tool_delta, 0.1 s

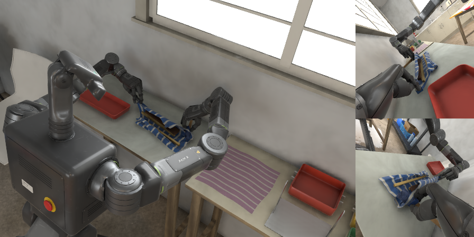R 122 937 1057, 1 99 11, -98 -1 17, 3, tips 17 44 122, 26 63 127, 8 61 127, -10 42 56, -22 41 51. L -137 932 1238, 34 91 -25, -71 42 56, 0, tips 11 -61 118, 22 -41 122, 8 -68 132, -10 -43 56, -22 -42 51. Base. Camera 1757, 4 64 77, 100 -7 0

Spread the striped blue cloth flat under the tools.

R502491500501500500497t503532480i494473489m497475487r500500500l500500500 L500507496509499497500t508478485i495513492m496540478r500500500l500500500 B500500500
